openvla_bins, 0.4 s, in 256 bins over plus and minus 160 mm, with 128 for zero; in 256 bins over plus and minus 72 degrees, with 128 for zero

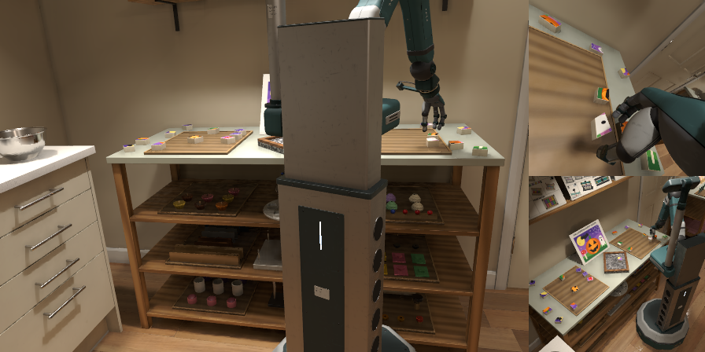R 597 -176 1465, 1 95 31, 80 -19 56, 55, tips 15 12 124, 21 81 126, 4 82 126. Base. Camera 402, -6 -95 -31

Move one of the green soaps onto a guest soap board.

204 150 75 104 118 112 147 128 128 128 128 128 128 128 128 128 128 128 128
